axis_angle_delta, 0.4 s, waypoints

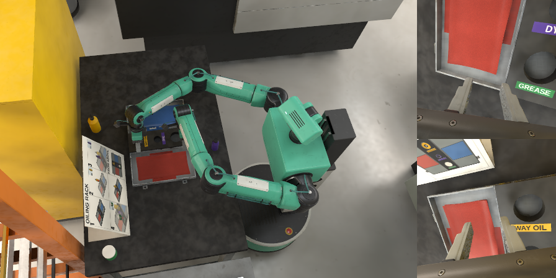R 767 -181 97, 5 30 -95, 0 -95 -30, 43. L 539 -165 102, 1 29 -96, -1 -96 -29, 43. Base. Camera 654 700 1842, -12 -44 -89, -99 16 6

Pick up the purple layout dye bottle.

right position: -0.4 -3.9 3.0; rotation: -0.70 -0.70 -0.16 12.6; gripper: 5.7
left position: -3.7 0.5 3.2; rotation: -1.00 0.04 -0.01 9.9; gripper: 5.3
